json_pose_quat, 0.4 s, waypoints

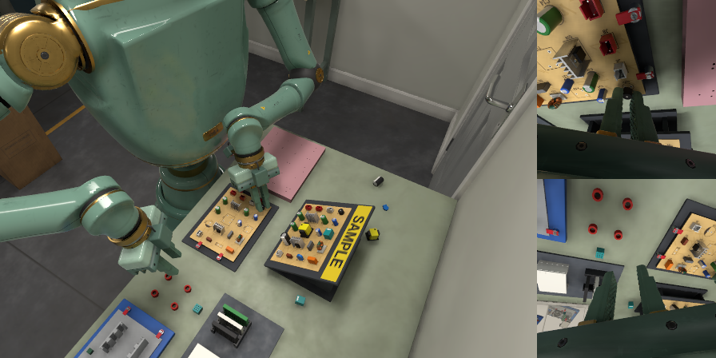R 305 -259 922, 26 23 -94, -67 74 0, 26. L 301 4 835, 41 -13 -90, 30 96 0, 11. Base. Camera 648 -369 1585, -41 47 -79, 74 67 1
{"right": {"position": [0.305, -0.259, 0.922], "rotation": [0.163, -0.353, 0.919, 0.061], "gripper": 0.026}, "left": {"position": [0.301, 0.004, 0.835], "rotation": [0.216, 0.146, 0.965, -0.035], "gripper": 0.011}, "base": [0.000, 0.000, 0.000]}

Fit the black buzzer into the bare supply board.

{"right": {"position": [0.305, -0.259, 0.923], "rotation": [0.164, -0.350, 0.920, 0.061]}, "left": {"position": [0.298, 0.005, 0.831], "rotation": [0.213, 0.146, 0.966, -0.034], "gripper": 0.008}}
